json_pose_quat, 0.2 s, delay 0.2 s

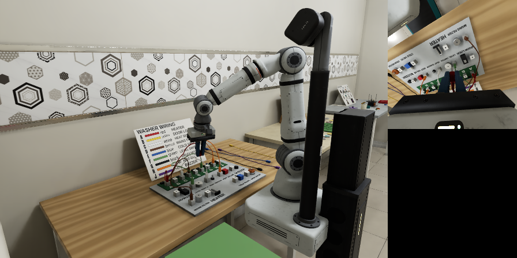R 358 254 1045, 21 -9 -97, 36 93 -1, 12. Base. Camera -384 958 1415, 72 -65 -25, -68 -73 -3
{"arm": {"position": [0.358, 0.254, 1.045], "rotation": [0.110, 0.182, 0.977, -0.024], "gripper": 0.012}, "base": [0.000, 0.000, 0.000]}

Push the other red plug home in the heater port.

{"arm": {"position": [0.343, 0.241, 0.972], "rotation": [0.256, 0.222, 0.939, -0.064], "gripper": 0.000}}
